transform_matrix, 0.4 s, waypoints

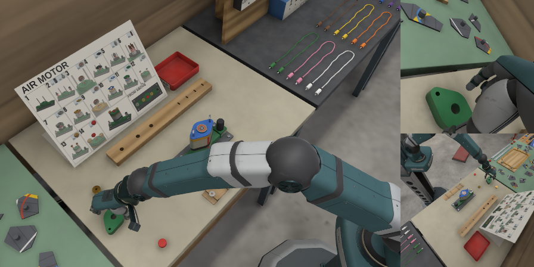R 752 -141 39, 1 -3 -100, 98 -19 2, 46, tips 15 5 125, 15 89 125, 7 44 74. Base. Camera 514 238 964, -2 -58 -82, -100 3 0
matrix: 0.186 0.982 0.014 0.752 0.982 -0.186 -0.029 -0.141 -0.026 0.019 -0.999 0.039; gripper: 0.046; thumb: 0.015 0.005 0.125; index: 0.015 0.089 0.125; middle: 0.007 0.044 0.074
base: 0.000 0.000 0.000

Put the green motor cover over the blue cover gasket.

matrix: 0.185 0.983 0.015 0.751 0.982 -0.184 -0.029 -0.141 -0.025 0.020 -0.999 0.028; gripper: 0.047; thumb: 0.015 0.004 0.124; index: 0.015 0.090 0.125; middle: 0.006 0.044 0.073
